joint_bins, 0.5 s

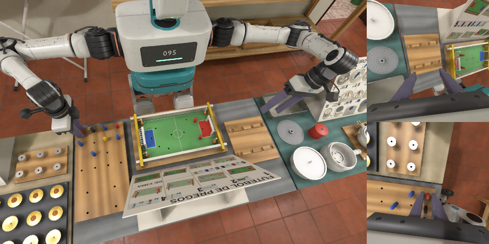R joints 115 97 -104 133 -85 100 -53, 282 -391 18, 0 0 -100, -100 0 0, 25. L joints 99 78 -74 99 115 -106 30, 390 363 139, 0 -34 -94, 0 -94 34, 76. Torso joints 251. Base. Camera 672 -116 747, -43 18 -89, 23 97 8

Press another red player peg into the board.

128 128 128 128 128 128 128 1 128 128 128 128 128 128 128 152 128 128 128 128
